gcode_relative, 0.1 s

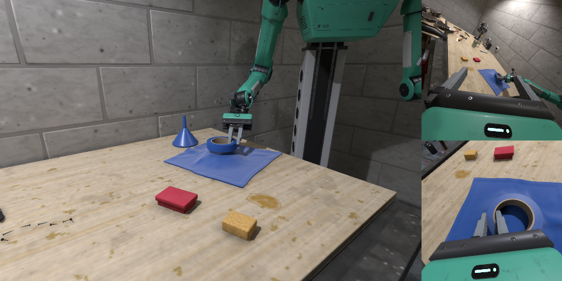R 364 -402 59, 78 -7 -63, -10 -99 -1, 20. L 473 116 307, 23 -97 -7, -88 -24 40, 110. Camera 1143 -364 323, -94 -15 -31, -15 99 -1

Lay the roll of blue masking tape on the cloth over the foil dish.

T1 G91 G1 X-1.0 Y0.5 Z-1.5 A0.0 B0.0 C0.0 S0.5
